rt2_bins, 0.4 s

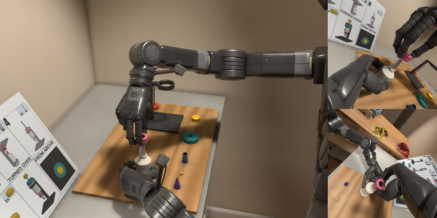R 522 131 174, -3 0 -100, -8 100 1, 26, tips 15 25 125, 24 66 126, 6 65 125, -10 43 56, -22 42 51. L 517 137 75, 19 -92 -34, -98 -20 0, 38, tips 15 -19 124, 23 -72 125, 6 -72 125, -10 -40 62, -21 -40 56. Base. Camera 153 815 700, 35 -80 -49, -92 -40 -1

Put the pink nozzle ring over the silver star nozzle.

0 128 128 125 127 130 128 226 128 128 128 128 128 128 128 128 128 128 128 128 128 128 128 128 128 128 128 128 128 192 128 128 128 128 128 128 128 128 128 128 128 126 127 127 126 128 128 128
